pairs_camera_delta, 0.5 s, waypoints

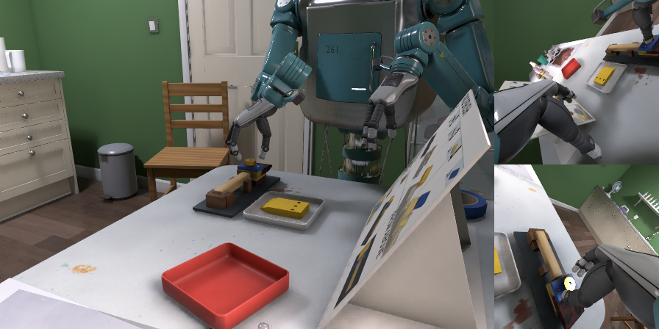R 8 -25 977, 2 95 30, -100 3 -4, 42, tips 15 19 124, 21 75 125, 4 76 125. L 286 -58 850, 2 95 30, 68 -23 70, 96, tips 15 12 123, 21 -106 124, 4 -106 125. Base. Camera 1098, -2 -95 -30

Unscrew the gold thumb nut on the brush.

R: position x=+0 y=+11 z=+4 rotation rx=-0.2 ry=+0.3 rz=-0.2 grip=+1 thumb thumb_x=+0 thumb_y=-1 thumb_z=+0 index index_x=+0 index_y=+0 index_z=+0 middle middle_x=+0 middle_y=+0 middle_z=+0 | L: position x=+0 y=+0 z=+0
